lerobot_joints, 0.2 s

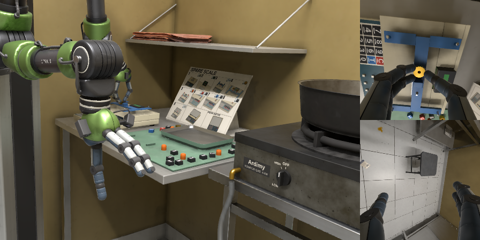R joints 35 -22 118 0 -100 0, 335 -398 148, 48 -34 -81, 66 -47 59, 126, tips 0 -75 146, 12 74 147, -12 74 147. L joints 98 13 76 33 -66 120, 62 727 108, -2 0 -100, 69 72 -1, 16, tips 0 17 145, 12 -17 146, -12 -16 146. Torso joints 844. Base. Camera 498 -1076 423, -8 97 -21, 99 9 5
{"right_j1.pos": 34.8, "right_j2.pos": -22.3, "right_j3.pos": 117.9, "right_j4.pos": 0.1, "right_j5.pos": -99.8, "right_j6.pos": 0.4, "right_grip.pos": 100, "right_thumb_x.pos": 0.0, "right_thumb_y.pos": -74.9, "right_thumb_z.pos": 145.6, "right_index_x.pos": 11.5, "right_index_y.pos": 73.7, "right_index_z.pos": 146.7, "right_middle_x.pos": -11.5, "right_middle_y.pos": 73.7, "right_middle_z.pos": 146.7, "left_j1.pos": 97.9, "left_j2.pos": 12.6, "left_j3.pos": 76.1, "left_j4.pos": 32.7, "left_j5.pos": -65.7, "left_j6.pos": 120.4, "left_grip.pos": 13, "left_thumb_x.pos": 0.0, "left_thumb_y.pos": 16.6, "left_thumb_z.pos": 145.4, "left_index_x.pos": 11.5, "left_index_y.pos": -17.0, "left_index_z.pos": 146.4, "left_middle_x.pos": -11.5, "left_middle_y.pos": -16.3, "left_middle_z.pos": 146.3, "t1.pos": 843.5, "forward.pos": 0.0, "left.pos": 0.0, "turn_left.pos": 0.0}

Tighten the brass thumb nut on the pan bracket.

{"right_j1.pos": 34.8, "right_j2.pos": -22.2, "right_j3.pos": 117.9, "right_j4.pos": 0.1, "right_j5.pos": -99.8, "right_j6.pos": 0.4, "right_grip.pos": 100, "right_thumb_x.pos": 0.0, "right_thumb_y.pos": -74.8, "right_thumb_z.pos": 145.6, "right_index_x.pos": 11.5, "right_index_y.pos": 73.6, "right_index_z.pos": 146.8, "right_middle_x.pos": -11.5, "right_middle_y.pos": 73.6, "right_middle_z.pos": 146.8, "left_j1.pos": 99.9, "left_j2.pos": 20.7, "left_j3.pos": 64.5, "left_j4.pos": 40.0, "left_j5.pos": -88.6, "left_j6.pos": 83.9, "left_grip.pos": 0, "left_thumb_x.pos": 0.0, "left_thumb_y.pos": 11.6, "left_thumb_z.pos": 143.3, "left_index_x.pos": 11.5, "left_index_y.pos": -12.8, "left_index_z.pos": 145.4, "left_middle_x.pos": -11.5, "left_middle_y.pos": -12.4, "left_middle_z.pos": 145.3, "t1.pos": 843.5, "forward.pos": 0.0, "left.pos": -0.1, "turn_left.pos": 0.0}
